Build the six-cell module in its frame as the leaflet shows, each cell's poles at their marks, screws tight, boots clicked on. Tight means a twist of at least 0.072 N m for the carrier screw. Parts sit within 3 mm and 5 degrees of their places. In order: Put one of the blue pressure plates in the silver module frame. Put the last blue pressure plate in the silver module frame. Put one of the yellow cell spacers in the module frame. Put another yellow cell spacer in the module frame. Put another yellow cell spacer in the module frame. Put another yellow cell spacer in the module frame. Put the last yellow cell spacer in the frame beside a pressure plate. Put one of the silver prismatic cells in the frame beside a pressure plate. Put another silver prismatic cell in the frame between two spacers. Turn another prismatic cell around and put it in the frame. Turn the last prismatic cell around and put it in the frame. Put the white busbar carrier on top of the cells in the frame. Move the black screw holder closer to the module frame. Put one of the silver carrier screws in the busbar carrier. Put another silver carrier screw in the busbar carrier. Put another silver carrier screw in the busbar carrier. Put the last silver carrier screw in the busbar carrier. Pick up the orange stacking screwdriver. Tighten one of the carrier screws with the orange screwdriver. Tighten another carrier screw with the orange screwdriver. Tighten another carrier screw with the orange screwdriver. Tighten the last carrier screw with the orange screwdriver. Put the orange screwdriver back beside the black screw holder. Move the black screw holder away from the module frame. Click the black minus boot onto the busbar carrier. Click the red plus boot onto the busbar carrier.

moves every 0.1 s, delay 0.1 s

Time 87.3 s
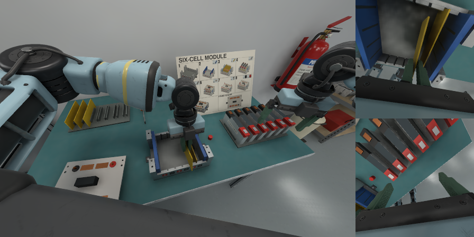C547 R591582317500600500596500474110e634536254 L511599303507597475596500527010e431532311 E509548

hold
hold
L500501500
L500500500
L500495500
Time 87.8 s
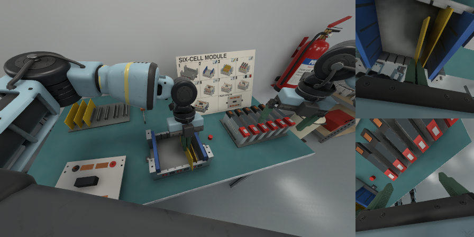C547 R591581317500600500596500474110e634536254 L511599303508595469596500526002e431535311 E509548

L501489500
L500485501501500500500
L499485502503500501500
L499491504507500502500
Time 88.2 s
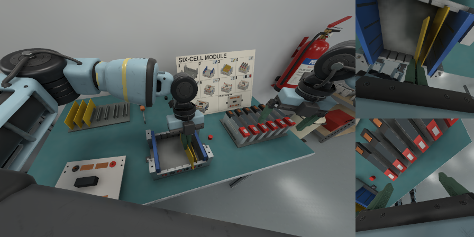C547 R591581317500600500596500474110e634536254 L511595303509595469596500526002e430533310 E509548

L498498506512500503500
L497503508516501504500
L497504509517501505500e509481497
L498503507514500504500e507484497
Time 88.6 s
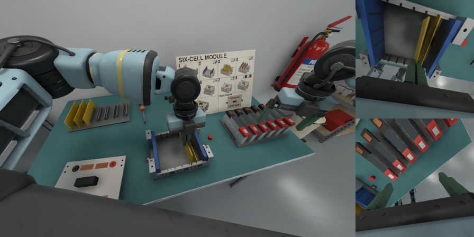C547 R591581317500600500596500474110e634536254 L510593306504599486597500526002e431527310 E509548

L499501504509500502500e505490498
L499500502504500501500
hold
hold
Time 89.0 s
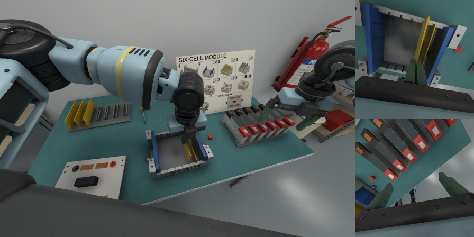C547 R591581317500600500596500474110e634536254 L509594308500600500597500526002e434522309 E509548

hold
L500502499499500500500
L500503498498500499500
L501503499
L501503499
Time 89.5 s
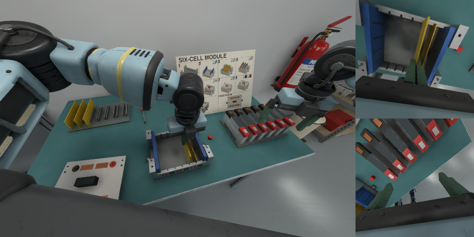C547 R591581317500600500596500474110e634536254 L509595307500600499597500526002e434523309 E509548

L500505499
L499506500
L499506500
L500505500
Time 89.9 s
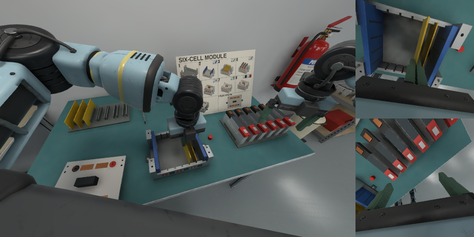C547 R591581317500600500596500474110e634536254 L510596307501600499597500526002e434524309 E509548

hold
hold
hold
L500503500
L500507500
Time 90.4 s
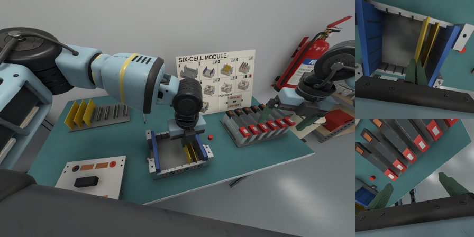C547 R591581317500600500596500474110e634536254 L510598307501600499597500526002e434525309 E509548

L500511500
L500515500
L500514499
L500510500500500500513
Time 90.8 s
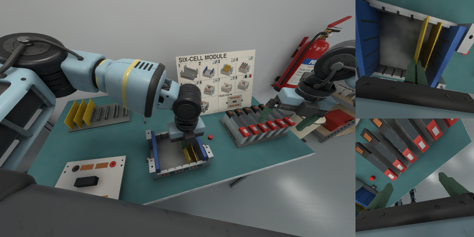C547 R591581317500600500596500474110e634536254 L510603307501600499597500526002e434527310 E509548

L500505500
hold
hold
L500499500
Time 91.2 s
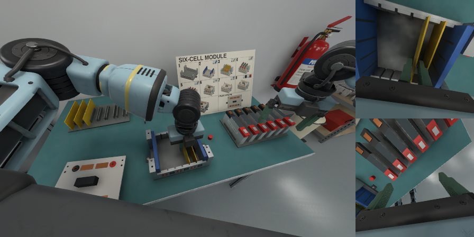C547 R591581317500600500596500474110e634536254 L510605307501600499597500526015e435529310 E509548

L500494500
L500486500
L499475500e496485497
L497467502e494478496
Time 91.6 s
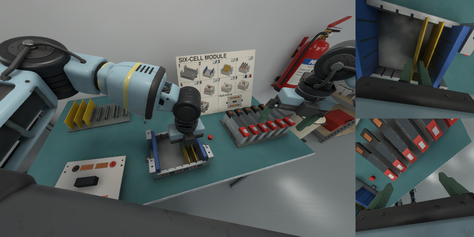C547 R591581317500600500596500474110e634536254 L510602307501600499597500526015e434528310 E509548

L489470505
L478479510
L465490515
L454496520
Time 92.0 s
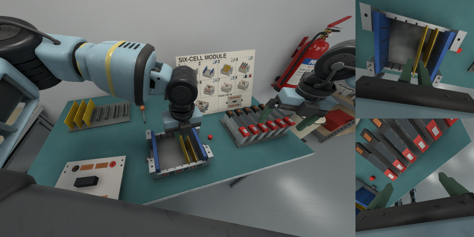C547 R591581317500600500596500474110e634536254 L504590309501600499597500526015e428521308 E509548

L447500522
L444500523500500501521e451503484
L444500523e455504482
L445500524e457506480
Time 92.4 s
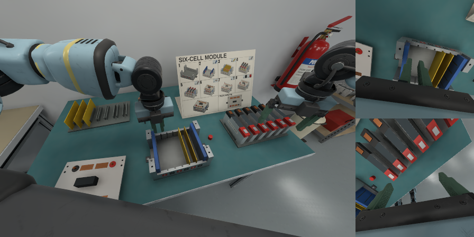C547 R591581317500600500596500474110e634536254 L479589320501600499597500526029e402523300 E509548

L444501524e461507479
L443500524e464508478
L444500524e469509479
L445500524e473506479
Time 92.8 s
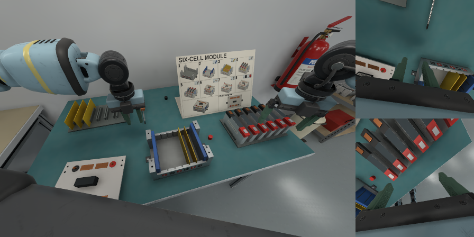C547 R591581317500600500596500474110e634536254 L457589329501600499597500526036e389526293 E509548

L444500524e476507480
L444501524e481507483
L444501524501500501500e484507485
L444500525e488505488
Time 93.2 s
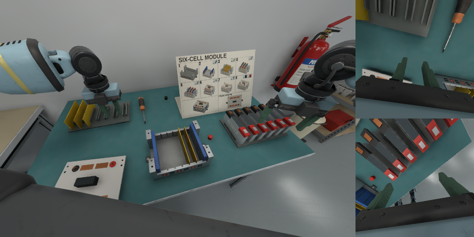C547 R591581317500600500596500474110e634536254 L432589340501600499597500526036e379529284 E509548

L444500524e492504492
L444500524e495503495
L446500523e498503499
L451500522e501502502
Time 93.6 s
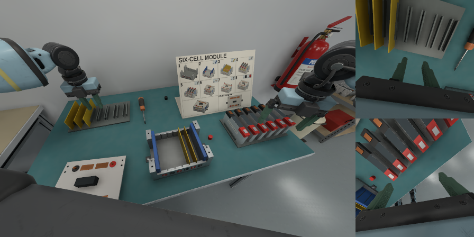C547 R591582317500600500596500474110e634536254 L404589352500600499597500526036e375532280 E509548

L462502517
L474504512
L486508507
L494511503
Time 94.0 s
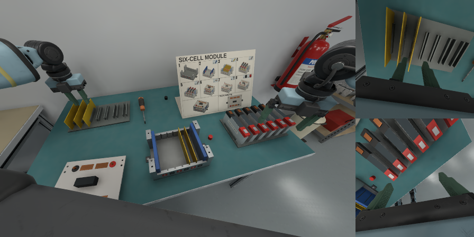C547 R591581317500600500596500474110e634536254 L390590357500600499597500526036e376532282 E509548

L499508501
hold
hold
hold
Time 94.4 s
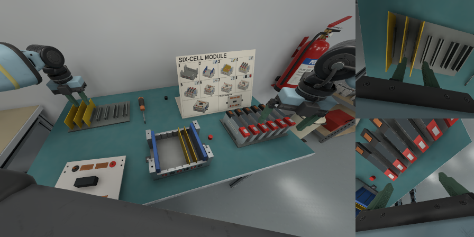C547 R591581317500600500596500474110e634536254 L388593358500600500597500526036e376534282 E509548

L500506500
L499513499
L499520499
L499523500501500500500
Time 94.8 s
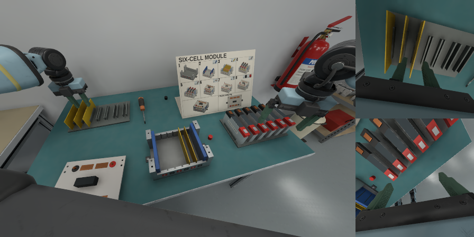C547 R591581317500600500596500474110e634536254 L388596358500600499597500526036e376535282 E509548

L499521500
L499516499500500500464
L500509500
hold
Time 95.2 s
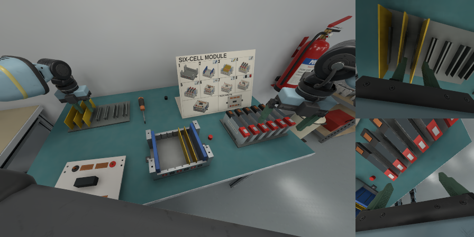C547 R591581317500600500596500474110e634536254 L388605358500600500597500526033e376538282 E509548

hold
hold
hold
L500499499
L500495500
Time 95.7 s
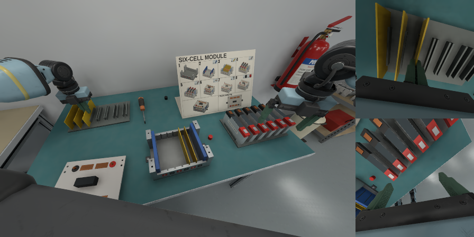C547 R591581317500600500596500474110e634536254 L388605358500600500597500526002e376538283 E509548

L500490500
L500486500e500492499
L500482500
L500476500
